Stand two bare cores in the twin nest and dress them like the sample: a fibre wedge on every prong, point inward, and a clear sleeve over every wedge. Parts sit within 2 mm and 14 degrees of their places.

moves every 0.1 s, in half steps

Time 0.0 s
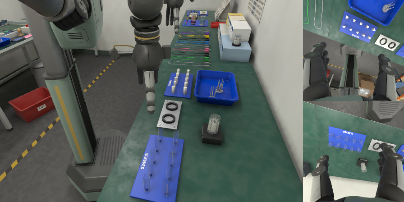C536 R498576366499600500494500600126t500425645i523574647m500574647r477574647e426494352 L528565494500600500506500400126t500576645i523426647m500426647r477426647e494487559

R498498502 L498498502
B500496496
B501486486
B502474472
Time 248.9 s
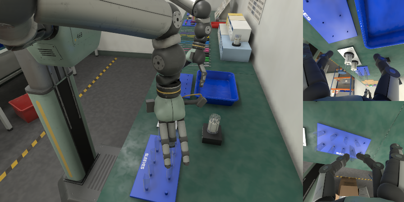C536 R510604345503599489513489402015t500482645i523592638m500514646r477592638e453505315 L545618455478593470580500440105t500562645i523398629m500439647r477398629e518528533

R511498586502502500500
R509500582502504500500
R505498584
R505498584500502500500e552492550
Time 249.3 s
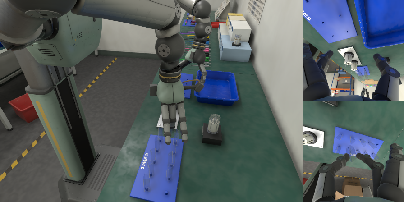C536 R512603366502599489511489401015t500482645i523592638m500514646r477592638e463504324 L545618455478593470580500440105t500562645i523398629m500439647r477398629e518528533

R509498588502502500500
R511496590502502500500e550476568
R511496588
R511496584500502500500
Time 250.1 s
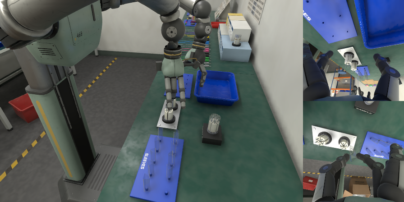C536 R517603404501600490508490401015t500482645i523592638m500514646r477592638e482500351 L545618455478593470580500440105t500562645i523398629m500439647r477398629e518528532

R511498586500502498500
R509498586
R507498582502502500500e521502575
R507500578502502500500e513490580
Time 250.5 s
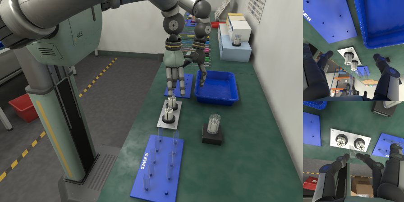C536 R520603422501600490506490401015t500482645i523592638m500514646r477592638e488501367 L545618455478593470580500440105t500562645i523398629m500439647r477398629e518528533

R506504570
R504508552500502498500e508504556
R501510532
R501506518
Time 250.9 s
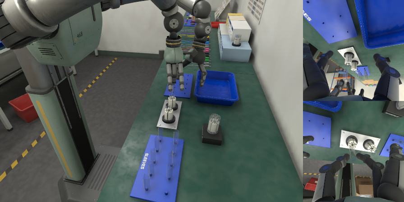C536 R521605433501599490505490401015t500482645i523592638m500514646r477592638e489501380 L545618455478593470580500440105t500562645i523398629m500439647r477398629e518528532

R498504512502500500500
R498502506
hold
hold
hold
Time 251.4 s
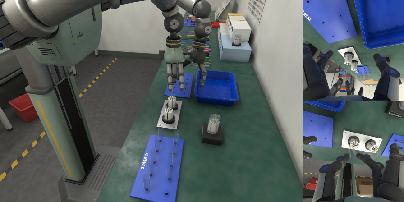C536 R521606434501600490505490401015t500482645i523592638m500514646r477592638e490502382 L545618455478593470580500440105t500562645i523398629m500439647r477398629e518528532

hold
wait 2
R496500494
hold
hold
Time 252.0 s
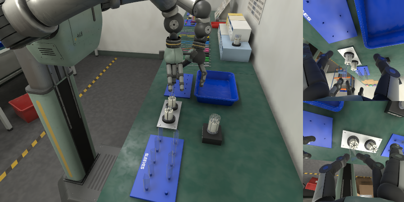C536 R521606434501600491505490401015t500482645i523592638m500514646r477592638e490502381 L545618455478593470580500440105t500562645i523398629m500439647r477398629e518528532

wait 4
R498498498
hold
R498500498
R496508498498498500500
R496512498
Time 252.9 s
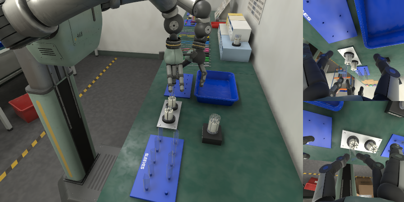C536 R521607434501599490506490401015t500482645i523592638m500514646r477592638e490502382 L545618455478593470580500440105t500562645i523398629m500439647r477398629e518528532

R496512500500498500500
R496510500
R498508498500498498500
R498506498
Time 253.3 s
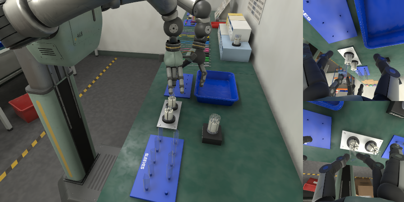C536 R521610434502599490507489401015t500482645i523592638m500514646r477592638e491504382 L545618455478593470580500440105t500562645i523398629m500439647r477398629e518528532

R498506498
R498506498
hold
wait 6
R496500500
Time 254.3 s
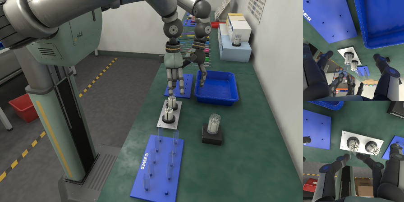C536 R521611434502599490507489401015t500482645i523592638m500514646r477592638e491504382 L545618455478593470580500440105t500562645i523398629m500439647r477398629e518528532

R496502500502502502500
hold
R498502498
R498504498
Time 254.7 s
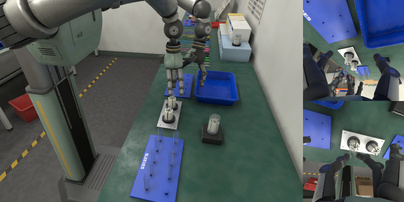C536 R521611434501600490507490401015t500482645i523592638m500514646r477592638e491505382 L545618455478593470580500440105t500562645i523398629m500439647r477398629e518528532

R498504500
R498502500
R496504498
hold
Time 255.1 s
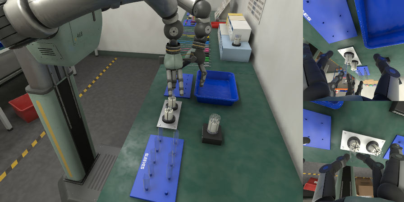C536 R521612434501600490507490401014t500482644i523592638m500514646r477592638e491506382 L545618455478593470580500440105t500562645i523398629m500439647r477398629e518528532

hold
hold
hold
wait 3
R498498498
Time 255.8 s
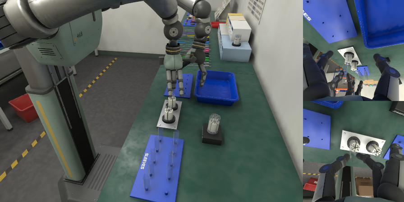C536 R521613434501600490507490401014t500482644i523592638m500514646r477592638e491506382 L545618455478593470580500440105t500562645i523398629m500439647r477398629e518528532

R498496498
hold
R498496498
R498496498
